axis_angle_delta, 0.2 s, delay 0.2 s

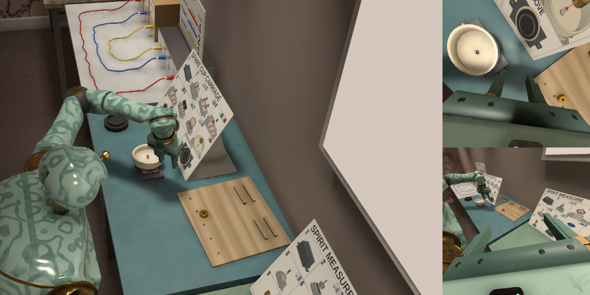R 262 -313 325, 68 70 -22, 73 -64 24, 110. L 487 363 99, 15 14 -98, 66 -75 0, 42. Base. Camera 87 -950 1347, 31 69 -65, 94 -34 8

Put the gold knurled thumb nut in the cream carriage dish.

right position: 0.0 0.0 0.0
left position: 3.2 -8.0 -1.5; rotation: -0.26 0.20 0.95 17.3
base: 0.0 0.0 0.0
